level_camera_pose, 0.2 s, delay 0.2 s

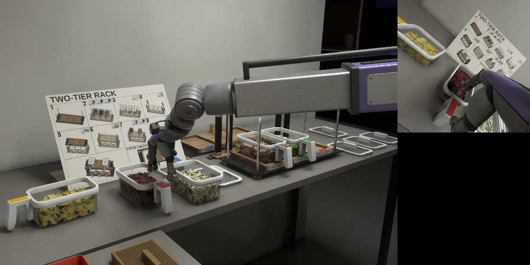R -97 365 932, 0 100 1, -60 -1 80, 68, tips 15 7 121, 24 89 123, 7 89 123, -9 31 78, -19 32 70. Base. Camera 1274, 0 27 96, 100 0 0
R476591483500600501440499580068t500500500i500500500m500500500r500500500l500500500 B500500500

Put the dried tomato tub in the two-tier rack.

R475591483500600501440499580067r500500499
